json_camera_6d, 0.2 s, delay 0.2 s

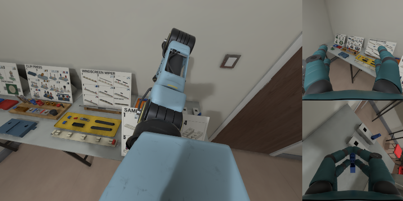R 190 -7 760, 62 64 45, 42 20 -88, 0, tips 19 -5 130, 19 5 130, -19 12 130, -19 -12 131. L -421 192 -22, -48 -56 68, 88 -28 38, 112, tips 19 66 131, 19 -66 131, -19 -66 131, -19 66 131. Base. Head -80 44. Camera 639, 0 -72 -70
{"right": {"position": [0.190, -0.007, 0.760], "rotation": [0.659, -0.738, 0.145, 0.424, 0.205, -0.882], "gripper": 0.000, "thumb": [0.019, -0.005, 0.130], "index": [0.019, 0.005, 0.130], "middle": [-0.019, 0.012, 0.130], "ring": [-0.019, -0.012, 0.131]}, "left": {"position": [-0.421, 0.192, -0.022], "rotation": [0.020, -0.781, -0.625, 0.878, -0.285, 0.384], "gripper": 0.112, "thumb": [0.019, 0.066, 0.131], "index": [0.019, -0.066, 0.131], "middle": [-0.019, -0.066, 0.131], "ring": [-0.019, 0.066, 0.131]}, "base": [0.000, 0.000, 0.000], "head": [-1.394, 0.769]}

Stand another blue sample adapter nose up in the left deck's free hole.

{"right": {"position": [0.303, -0.007, 0.722], "rotation": [0.547, -0.727, -0.415, -0.005, 0.493, -0.870], "gripper": 0.000, "thumb": [0.019, 0.013, 0.120], "index": [0.019, -0.023, 0.111], "middle": [-0.019, -0.018, 0.112], "ring": [-0.019, 0.018, 0.113]}, "left": {"position": [-0.421, 0.192, -0.022], "rotation": [0.020, -0.781, -0.624, 0.878, -0.285, 0.384], "gripper": 0.112, "thumb": [0.019, 0.066, 0.131], "index": [0.019, -0.066, 0.131], "middle": [-0.019, -0.066, 0.131], "ring": [-0.019, 0.066, 0.131]}, "base": [0.000, 0.000, 0.000], "head": [-1.393, 0.769]}
